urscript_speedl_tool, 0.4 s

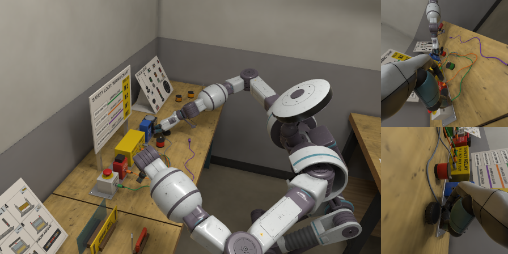R -124 1011 1560, -61 65 45, -62 -5 -78, 0, tips 24 42 132, 27 72 135, 9 54 83. L -138 887 1003, -39 91 18, -24 9 -97, 15, tips 24 -33 133, 26 -83 135, 9 -54 92. Base. Camera 1838, 4 53 85, 100 -8 0

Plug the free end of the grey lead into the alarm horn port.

speedl(in_tool([0.005, -0.008, -0.008, -0.15, 0.20, -0.15]), a=5) # right
rq_move(255) # right
set_thumb([0.000, 0.000, 0.000]) # right
set_index([0.001, -0.003, 0.000]) # right
set_middle([0.000, 0.005, -0.010]) # right
speedl(in_tool([0.000, 0.000, 0.000, 0.00, 0.00, 0.00]), a=5) # left
rq_move(222) # left
set_thumb([0.000, 0.000, 0.000]) # left
set_index([0.000, 0.000, 0.000]) # left
set_middle([0.000, 0.000, 0.000]) # left
set_base([0.000, 0.000, 0.000])
